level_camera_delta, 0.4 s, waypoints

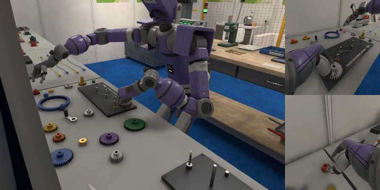R -614 465 1183, -15 82 -55, -96 -1 26, 23, tips 15 20 124, 15 73 126, 6 43 75, -10 40 66. L -86 496 1001, -12 83 54, 98 1 20, 13, tips 15 -27 125, 15 -65 126, 7 -44 74, -10 -40 66. Camera 539, 0 42 91, 100 -1 0

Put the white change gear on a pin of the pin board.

R500500500500500500499t500500500i500500500m500500500r500500500 L500499500500500500487t500491498i502510498m500500498r500500499
